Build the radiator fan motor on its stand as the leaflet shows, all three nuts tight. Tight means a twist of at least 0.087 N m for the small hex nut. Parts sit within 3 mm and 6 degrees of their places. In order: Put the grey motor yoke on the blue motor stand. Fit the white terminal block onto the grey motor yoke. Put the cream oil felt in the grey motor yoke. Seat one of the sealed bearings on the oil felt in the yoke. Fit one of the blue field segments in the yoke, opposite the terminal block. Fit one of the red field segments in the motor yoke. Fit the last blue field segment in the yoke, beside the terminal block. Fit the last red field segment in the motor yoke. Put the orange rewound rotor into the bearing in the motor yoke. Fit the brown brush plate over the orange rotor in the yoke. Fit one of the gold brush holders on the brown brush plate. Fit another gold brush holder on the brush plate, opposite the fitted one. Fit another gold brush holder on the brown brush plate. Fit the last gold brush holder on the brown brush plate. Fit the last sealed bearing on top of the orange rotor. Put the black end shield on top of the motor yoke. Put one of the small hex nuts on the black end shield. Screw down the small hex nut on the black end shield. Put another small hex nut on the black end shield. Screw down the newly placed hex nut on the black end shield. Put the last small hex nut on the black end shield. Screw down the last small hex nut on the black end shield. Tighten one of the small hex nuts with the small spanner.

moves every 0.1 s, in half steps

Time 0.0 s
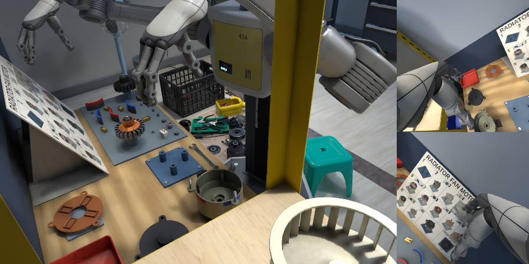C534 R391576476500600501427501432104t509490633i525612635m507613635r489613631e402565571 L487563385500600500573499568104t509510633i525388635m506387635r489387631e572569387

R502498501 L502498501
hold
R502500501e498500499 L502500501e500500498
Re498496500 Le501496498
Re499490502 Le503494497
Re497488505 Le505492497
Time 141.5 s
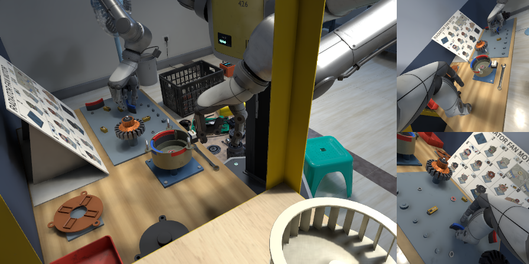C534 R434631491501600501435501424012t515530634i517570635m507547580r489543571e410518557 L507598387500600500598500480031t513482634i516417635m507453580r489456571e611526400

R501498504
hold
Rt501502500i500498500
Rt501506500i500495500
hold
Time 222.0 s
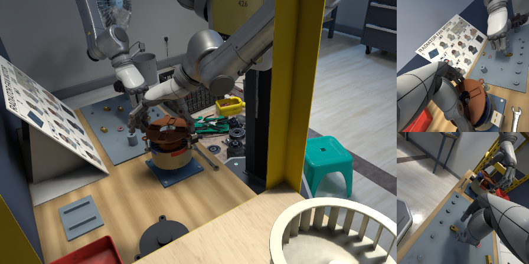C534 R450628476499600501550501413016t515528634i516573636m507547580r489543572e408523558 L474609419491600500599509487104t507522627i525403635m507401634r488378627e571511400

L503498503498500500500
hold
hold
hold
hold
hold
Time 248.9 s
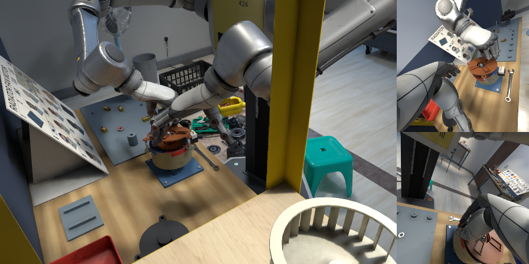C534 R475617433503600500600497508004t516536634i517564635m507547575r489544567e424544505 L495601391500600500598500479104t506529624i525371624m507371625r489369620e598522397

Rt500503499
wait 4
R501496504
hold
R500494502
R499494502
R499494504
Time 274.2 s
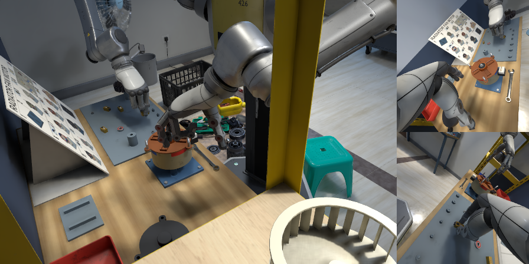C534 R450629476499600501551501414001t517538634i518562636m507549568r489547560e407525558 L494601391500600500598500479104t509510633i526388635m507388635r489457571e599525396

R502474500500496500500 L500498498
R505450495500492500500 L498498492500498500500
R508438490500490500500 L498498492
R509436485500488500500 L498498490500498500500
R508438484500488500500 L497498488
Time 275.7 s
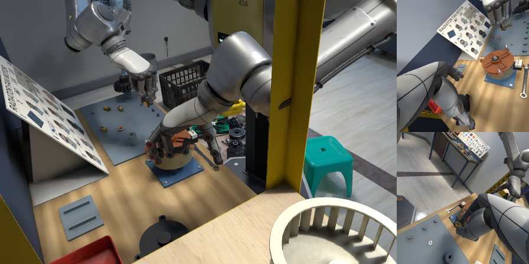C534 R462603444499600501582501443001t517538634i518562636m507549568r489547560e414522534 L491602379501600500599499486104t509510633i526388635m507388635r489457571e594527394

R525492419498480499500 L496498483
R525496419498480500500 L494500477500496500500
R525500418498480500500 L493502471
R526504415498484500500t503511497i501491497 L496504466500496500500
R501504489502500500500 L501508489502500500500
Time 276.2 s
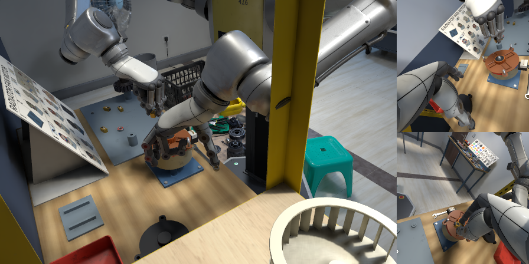C534 R469601426500600500591500458000t517539634i518562636m507549568r489547560e423531512 L489601377501600500599499487104t509510633i526388634m507388635r489457571e591528393

L504508493
hold
L504510491502500500500
R500504490 L508510490
L501506489
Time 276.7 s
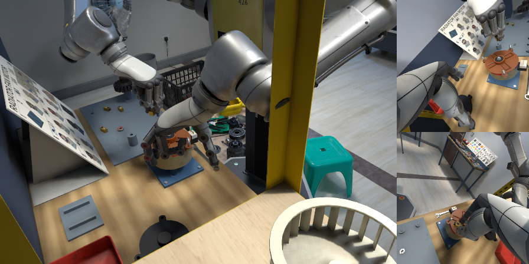C534 R467601430500600500590500456000t517539634i518562636m507549568r489547560e421529515 L489601378501600500599499486104t509510633i526388634m507388635r489457571e591528393

L506502499500500500500
L513498517
L521492534
L529484548500502500500
L533478556498504500500
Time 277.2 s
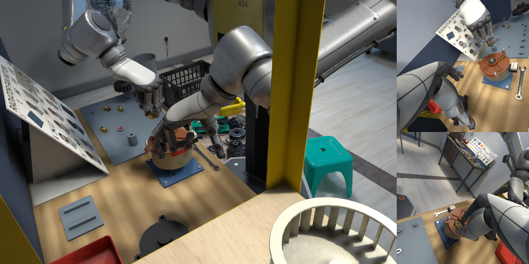C534 R467602428500600501590501456000t517539634i518562636m507549568r489547560e420529516 L493600384501600500599499486104t509510633i526388634m507388635r489457571e597525395

L533480556498504500500
L533486548500504500500
L534492539
L541492533
L547488532
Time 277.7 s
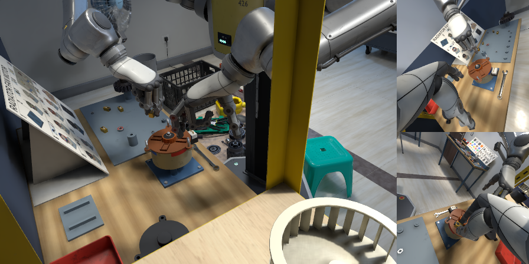C534 R467602428500600501590500456000t517539634i518562636m507549568r489547560e420529516 L503597395500600499599500484104t509510633i526388634m507388635r489457571e608524399

L552486528
L555486521
L557488513
L559490504
L563490497
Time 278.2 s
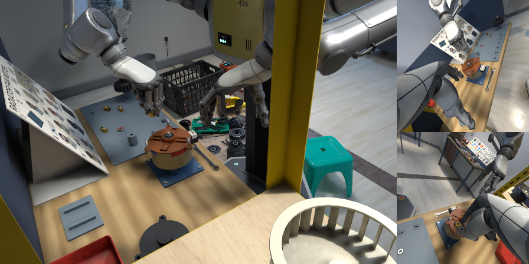C534 R467602429500600501590500456000t517539634i518562636m507549568r489547560e420529516 L519594399500600499599500484104t509510633i526388634m507388635r489457571e624528406

L565490494
L566490492501498498500
L563492488
L556492486
L551494483
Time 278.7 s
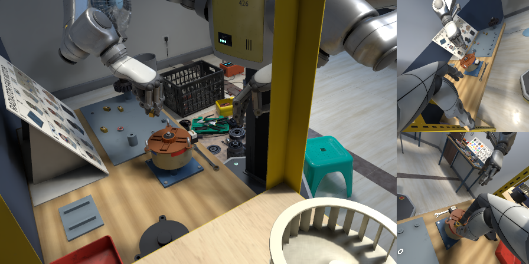C534 R467602429500600501590500456000t517539634i518562636m507549568r489547560e420529516 L536592395500600500599500485104t509510633i526388634m507388635r489457571e639535415

L536496487
L516498496
hold
hold
R506500484498498500500
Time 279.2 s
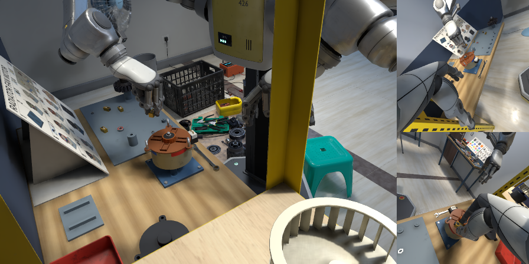C534 R467602428500600500590500456000t517539634i518562636m507549568r489547560e420529516 L539592394501600500599499484104t509510633i526388634m507388635r489457571e642537418

R514500466498494500500t503510497
R518500456498494500500t503510497
R517500454498492499500t503510497
R516500459498492499500t503510497
R516502463498492499500t503510497
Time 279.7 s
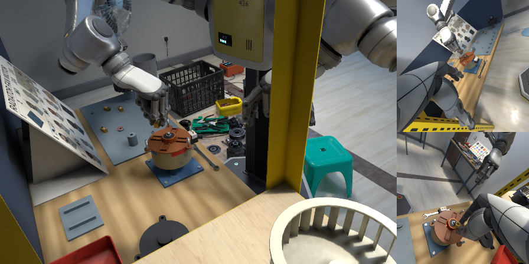C534 R472602416501600499593499462000t517539634i518562636m507549568r489547560e427534505 L539593394501600500599499485104t509510633i526388634m507388635r489457571e642537418

R515504467496492499500t503510497
R512508474496492501500t503510497
R510512481498494500500t503510497
R507518488t503510497
R504526493t504510497
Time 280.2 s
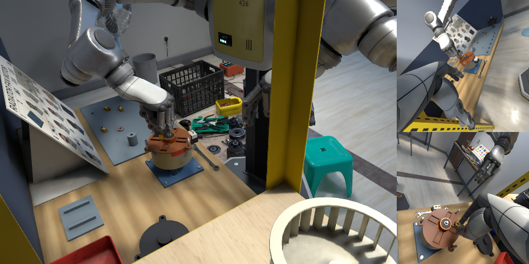C534 R474606409501600498594498467000t517539634i518562636m507549568r489547560e432540498 L540593394501600500599499485104t509510633i526388634m507388635r489457571e642537418

R504530499498500500500t504510497
R502520501t504510497
Rt504510497
Rt504510497
Rt504510497
Rt504510497
Rt504510497
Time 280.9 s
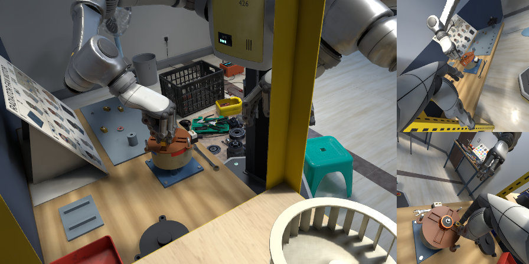C534 R475610409501600497594498467000t517539634i518562636m507549568r489547560e432542497 L539592394501600500599499485104t509510633i526388634m507388635r489457571e642537418

R499500502t504510497
R499502504t504510497
R499502504t504510497
R499502504t504510497
R499504504t504510497
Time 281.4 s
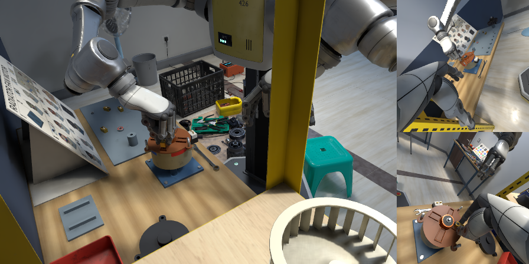C534 R474611409501600497594498467000t517539634i518562636m507549568r489547560e432543497 L539592394501600500599499484104t509510633i526388634m507388635r489457571e642537417

R499504504t504510497
R500502502t504510497
R500502502t504510497
R499504504t504510497
R499504504t504510497
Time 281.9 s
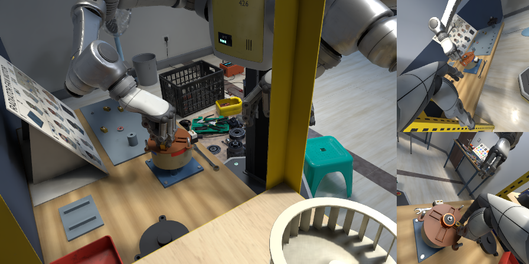C534 R474613409501600498594498467000t517539634i518562636m507549568r489547560e432544497 L539593394501600500599499484104t509510633i526388634m507388635r489457571e642537417

Rt504510497
R500500502t500508497i501489496
Rt500508497
R501500504t500507498i501491497
Rt500507498
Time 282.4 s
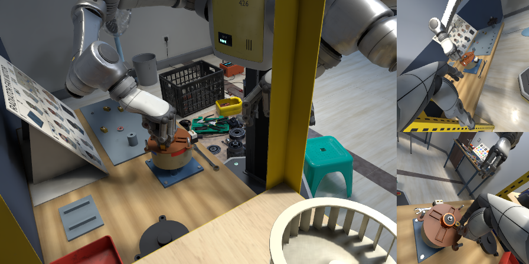C534 R474613409501600497594498467000t517541633i518558635m507549567r489547560e432544497 L540592394501600500599499485104t509510633i526388634m507388635r489457571e642536417

hold
Rt500506498i501494498
Rt500502499i500498499
Rt500499500i500501500
hold
Rt500499500i500501500
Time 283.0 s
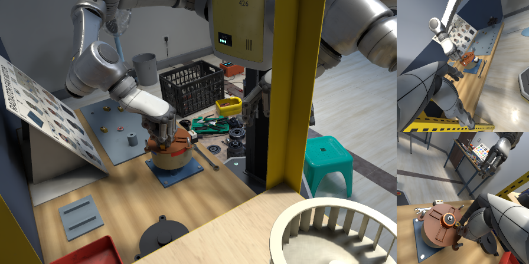C534 R474613409501600497594498467000t517540634i518559635m507549567r489547560e432544497 L539592394501600500599499484104t509510633i526388634m507388635r489457571e642536417

Rt500499500i500501500
Rt499497500i499504500
Rt499493500i499510500m500499504r500499503
Rt499492500i499513500m500499506r500497506
Rt499495500i499508500r500497507
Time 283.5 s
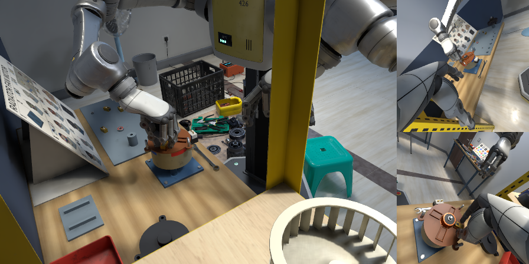C534 R474613409501600498594498467011t516532634i517570635m507547572r489545564e432544497 L539593394501600500599499485104t509510633i526388634m507388635r489457571e642537417

Ri499503501m500500507r500498507
Rt500499501m500500506r500499505
Rm500500502
Ri500499500m500500502r500500502
Rm500500502
R499490504
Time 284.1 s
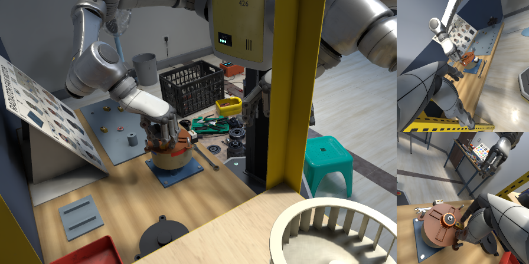C534 R474613409501600497594498467013t515531635i516571636m507547578r489543571e432544497 L539592394501600500599499485104t509510633i526388634m507388635r489457571e642537418

R501482504
R501478504
R500478502
R499478502
R497478505
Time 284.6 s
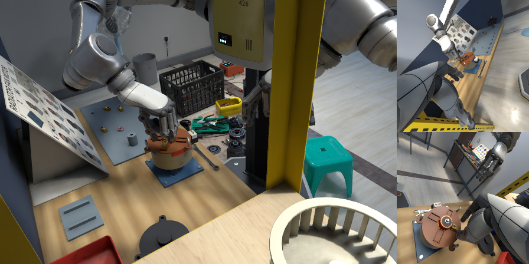C534 R474608409501600497594498467013t515531635i516571636m507547579r489543571e432541497 L539592394501600500599499484104t509510633i526388634m507388635r489457571e642537418

R496480507
R498482507
hold
hold
hold
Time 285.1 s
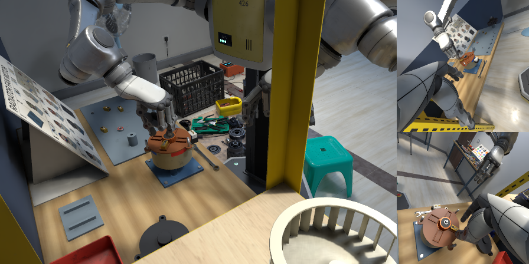C534 R473605409501600497594498467013t515531635i516571636m507547579r489543571e432540498 L539592394501600500599499484104t509510633i526388634m507388635r489457571e642537417

R491490521500494500500
R481484540500488502500
R475480549500484502500
R472480552502484501500
R471482557504484501500
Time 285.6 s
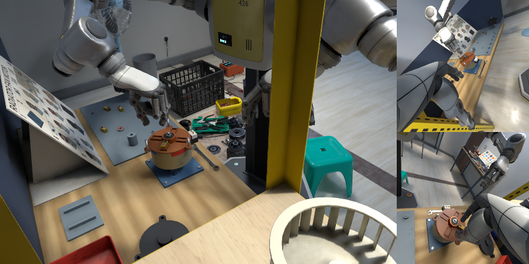C534 R468601419500600498597499477013t515531635i516571636m507547579r489543571e427536504 L539592394501600500599499484104t509510633i526388634m507388635r489457571e642537418

R468486560504482501500
R462492563502478501500
R459498566502476500500
R457502568501474498500
R456504573502472500500e479500532
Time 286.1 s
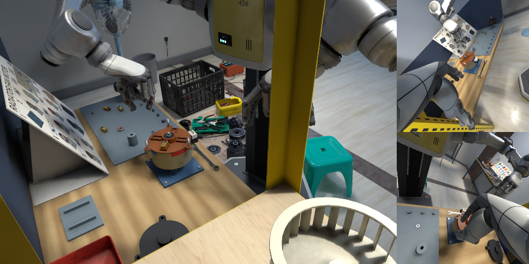C534 R459600433500600499600500495013t515531635i516571636m507547579r489543571e419535515 L539592394501600500599499485104t509510633i526388634m507388635r489457571e642537418

R455506577504470499500e480498534
R454504580503470497500
R452504580503470497500
R450506581504468499500
R450506579502468500500
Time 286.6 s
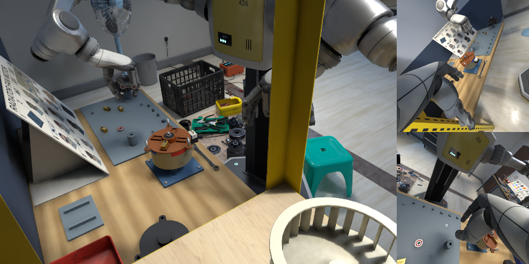C534 R445601456502600500597498526013t515531635i516571636m507547579r489543571e412534527 L539592394501600500599499485104t509510633i526388634m507388635r489457571e642536418

R450508579502468500500
R449510577504468499500
R451514574504468499500
R453514569504470499500e490500527
R455512567504470499500e492498527 Le497504497
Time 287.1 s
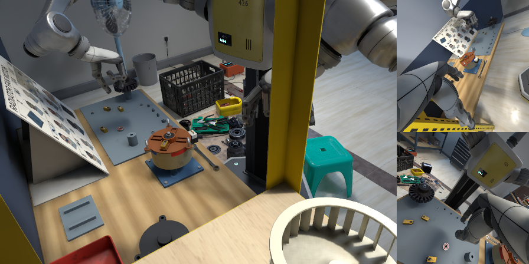C534 R431604476503600501585497553013t515531635i516571636m507547579r489543571e407535539 L539592394501600500599499485104t509510633i526388634m507388635r489457571e642536418

R454512565502470500500e492502525
R453516561502470500500e491508523
R451524560504472499500e492510518
R451534558506472499500e494516516
R459540551506474499500e494518510
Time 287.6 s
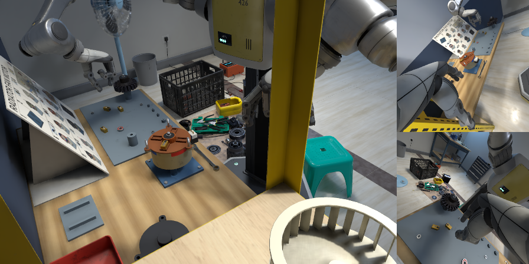C534 R418610492505600503567494574013t515531635i516571636m507547579r489543571e405536547 L539593394501600500599499484104t509510633i526388634m507388635r489457571e642537417

R468544543504476499500
R477548533504482499500
R487548522502488500500
R495550514
R499548511
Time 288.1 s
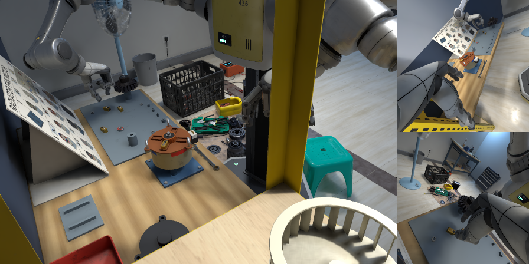C534 R412624499505600506556492583013t515531635i516571636m507547579r489543571e403543548 L539592394501600500599499485104t509510633i526388634m507388635r489457571e642537417

R500530508
hold
hold
R500498502
R500500502
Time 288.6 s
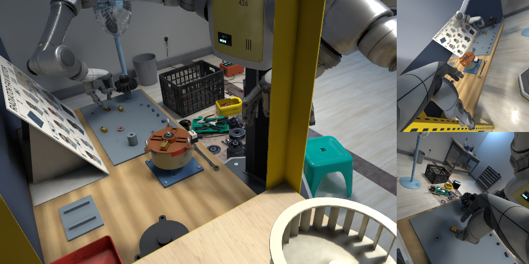C534 R412627500505600506556492583013t515531635i516571636m507547580r489543571e403545548 L540592394501600500599499484104t509510633i526388634m507388635r489457571e642537417

R500502502
R501506504
R501508504
R501508504500502500500
R501508504
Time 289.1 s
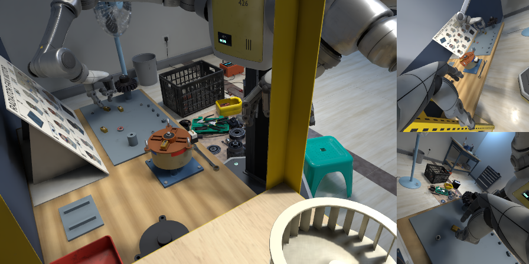C534 R412630500505600507557492582013t515531635i516571636m507547580r489543571e403546547 L539592394501600500599499484104t509510633i526388634m507388635r489457571e642537417

R501510504
R499510504
R500510502
R500508502
R500508502
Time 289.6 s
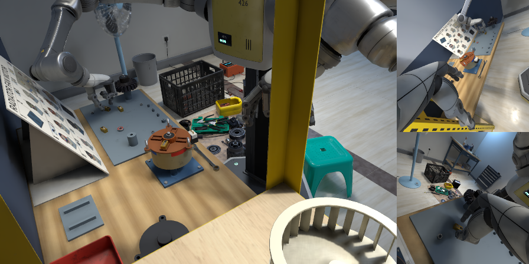C534 R412632500505600507557492582013t515531635i516571636m507547579r489543571e403548547 L539593394501600500599499484104t509510633i526388634m507388635r489457571e642537417

R500508502
R501508504
R501508504
R501506504
hold
R500498502
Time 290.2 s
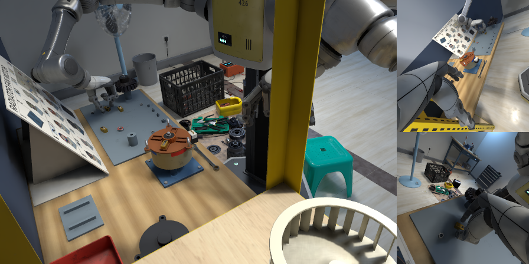C534 R412634500505600506557492582013t515531635i516571636m507547579r489543571e403549547 L539593394501600500599499485104t509510633i526388634m507388635r489457571e642537417

hold
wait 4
Rt501504500i501496500
Rt501506500i501494500
Rt501506500
Rt501505500i500494500
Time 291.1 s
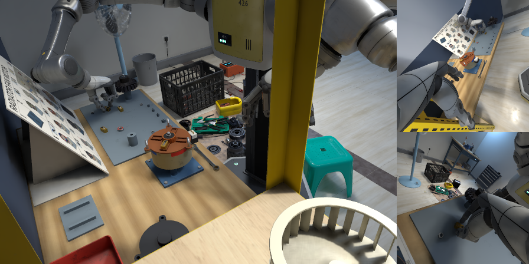C534 R412634500505600507557492582005t516536635i517566636m507547580r489543571e403549547 L539592394501600500599499484104t509510633i526388634m507388635r489457571e642537417

Rt501505500i500494500
Rt501505500i501494500
Rt500502499i500497499
Rt500507497i501493497m500500499r500500499
Rt501511496i502489496m500500496r500500497
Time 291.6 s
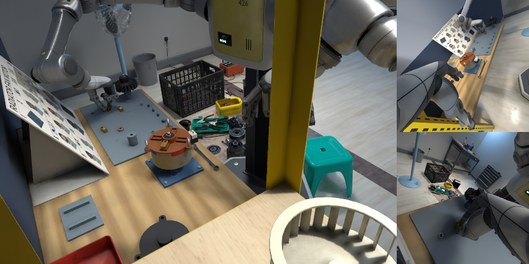C534 R412634500505600507557492582001t516538635i517563636m507547579r489543571e403549547 L539592394501600500599499485104t509510633i526388634m507388635r489457571e642537417

Rt501511496
Rt501511497m500500497r500500497
Rt501510497m500500497r500500497
Rt501510497m500500497r500500497
hold
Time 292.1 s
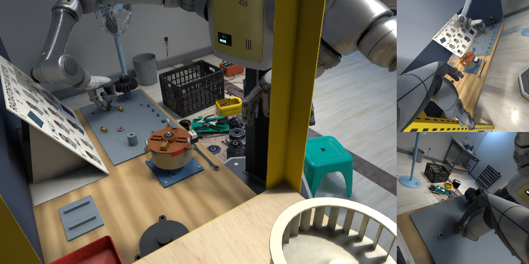C534 R412634500505600507557492582000t517539634i518562636m507547573r489543566e403549547 L539592394501600500599499484104t509510633i526388634m507388635r489457571e642537417

Rt501510497m500500497r500501497
hold
Rt501510497m500500497r500501497
Rt501510497m500500497r500501497
hold
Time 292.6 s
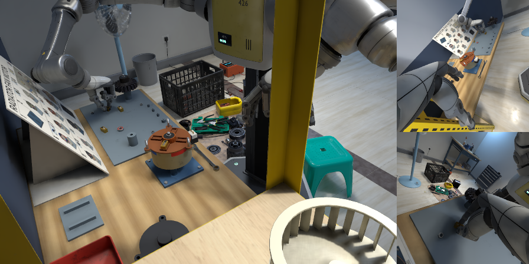C534 R412634500505600507557492582000t517539634i518562636m507548569r489545561e403549547 L539592394501600500599499484104t509510633i526388634m507388635r489457571e642537417

R500496502t501510497m500501498r500501499
R499492502t501510497r500502499
R499486502
R500482502
R501482504
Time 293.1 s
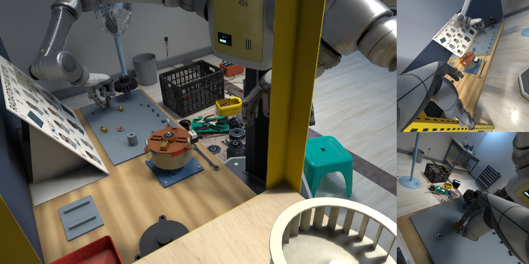C534 R412631500505600506557492582000t517539634i518562636m507549568r489547560e403547547 L539592394501600500599499484104t509510633i526388634m507388635r489457571e642537417

R501482504
R499480502
R498480500
R500482500
R500484502
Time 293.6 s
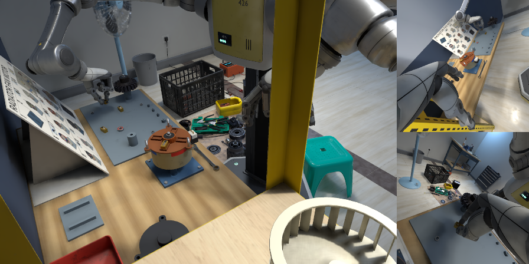C534 R412626500505600506557492582000t517539634i518562636m507549568r489547560e403545548 L539593394501600500599499485104t509510633i526388634m507388635r489457571e642537417

R500488502
hold
hold
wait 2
R506482492500504500500
R512466483500508500500
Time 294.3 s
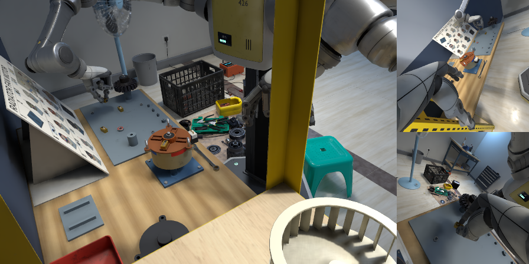C534 R412624499505600507557492581000t517539634i518562636m507549568r489547560e403544548 L539592394501600500599499484104t509510633i526388634m507388635r489457571e642537417

R516458475498508500500
R518458473498508500500
R524458471498508500500
R528460470498510500500
R531466467500512500500
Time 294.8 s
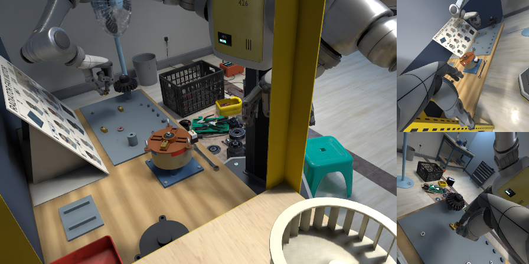C534 R418613491505600505564493576000t517539634i518562636m507549568r489547560e405539544 L539593394501600500599499485104t509510633i526388634m507388635r489457571e642537417

R532472465500514500500
R533478461498520500500e510492473
R537482460498524500500
R541482459500528500500
R543482456500530498500
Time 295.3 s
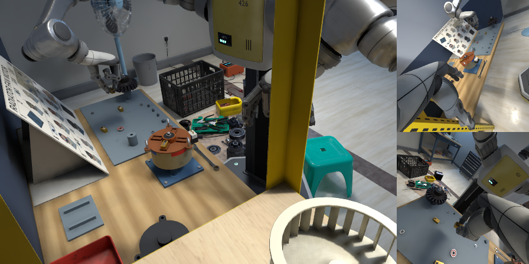C534 R429607479505600505578493562000t517539634i518562636m507549568r489547560e407537538 L539592394501600500599499484104t509510633i526388634m507388635r489457571e642537417

R544482454498530499500
R546482451498530500500
R551484448498532500500
R553488448498532499500
R555490447498532499500
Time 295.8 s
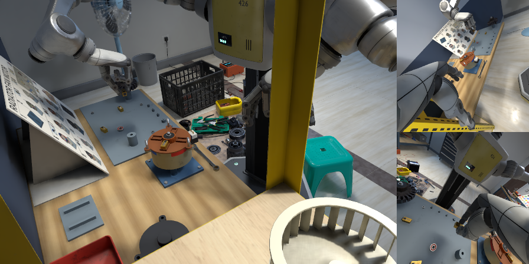C534 R442603464506600503593494537000t517539634i518562636m507549568r489547560e410537531 L540593394501600500599499484104t509510633i526388634m507388635r489457571e642537417

R556490445498532499500e513496470
R554492445498532499500
R552494446498530500500
R553496448498530500500
R553498448498530499500
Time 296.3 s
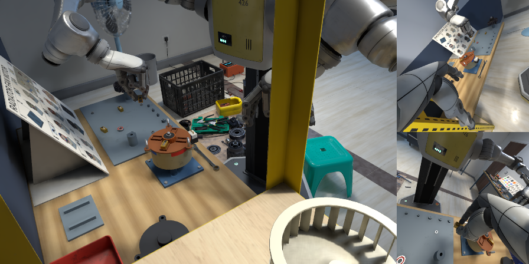C534 R457601448506600502599494509000t517539634i518562636m507549568r489547560e414536523 L539593394501600500599499485104t509510633i526388634m507388635r489457571e642537417

R551500450496530499500
R549500451496528499500
R549500451496526499500
R549500451498526499500
R544502454498524499500
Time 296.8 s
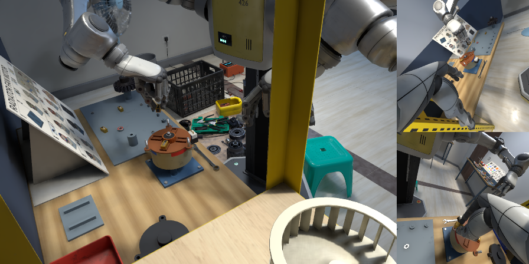C534 R471601434507600499598493483000t517539634i518562636m507549568r489547560e419535515 L539592394501600500599499484104t509510633i526388634m507388635r489457571e642537417

R538506462496522499500
R526510473496518499500
R516516484496512499500
R508532492498506499500
R503540497
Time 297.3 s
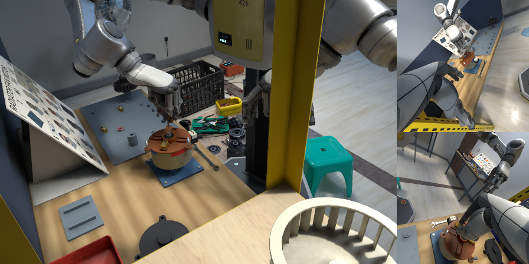C534 R478606426507600497595492470000t517539634i518562636m507549568r489547560e421538510 L539592394501600500599499484104t509510633i526388634m507388635r489457571e642537417

R502526500
R500508502
hold
hold
R501498504
